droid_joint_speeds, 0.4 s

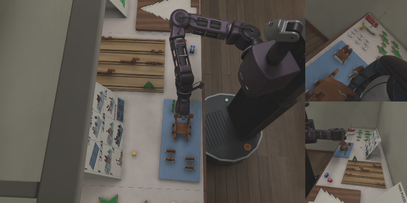R joints 97 35 -105 120 77 -40 21, 416 32 158, 0 3 -100, 35 94 3, 6, tips 13 30 105, 20 48 106, 6 48 105, -9 34 53, -18 33 48. Torso joints 654. Base. Camera 705 425 1485, -12 -35 -93, -95 30 0

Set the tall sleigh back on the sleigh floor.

[-0.08, -0.01, -0.01, 0.00, -0.21, 0.01, 0.16, 1.00, 0.000, 0.001, 0.000, 0.000, 0.000, 0.000, 0.000, -0.003, -0.001, 0.000, 0.000, 0.000, 0.000, 0.000, 0.000, 0.000, 0.000, 0.000, 0.000]
